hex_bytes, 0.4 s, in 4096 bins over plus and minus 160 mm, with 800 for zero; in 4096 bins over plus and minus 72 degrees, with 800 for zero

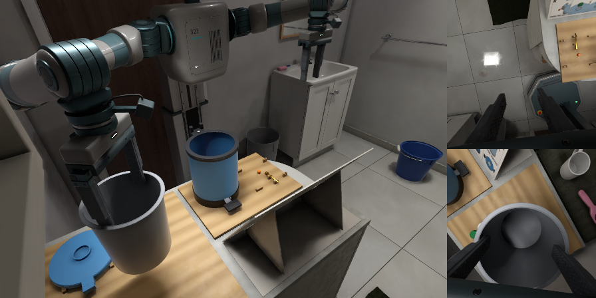R -213 341 337, 0 100 -1, -13 -1 -99, 118. L 328 308 949, 0 100 -1, -84 -1 -53, 60. Base. Camera 655, -3 56 83, 100 5 0

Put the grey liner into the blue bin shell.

9673595C880080080000080080080080080080088E800800800
